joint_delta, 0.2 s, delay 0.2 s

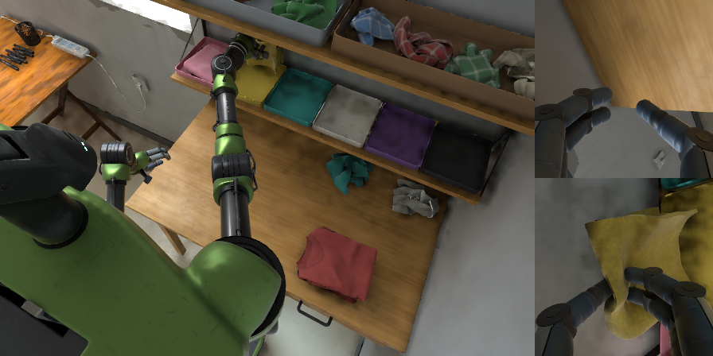R joints -34 59 42 -89 -35 -97, 874 165 1236, 85 0 -53, -53 2 -85, 6, tips 0 -15 146, 12 8 144, -12 8 144. L joints 29 -16 131 -1 -97 -58, 440 338 971, 74 -20 -64, -49 49 -72, 25, tips 0 21 145, 12 -20 146, -12 -20 146. Torso joints 687. Base. Camera 3 -305 2017, 45 22 -86, 46 -89 1

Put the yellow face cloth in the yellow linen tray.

R490454587633472369494t500521490i500489496m500488496 L500500500500500500501t500501500i500500500m500500500 B500500500
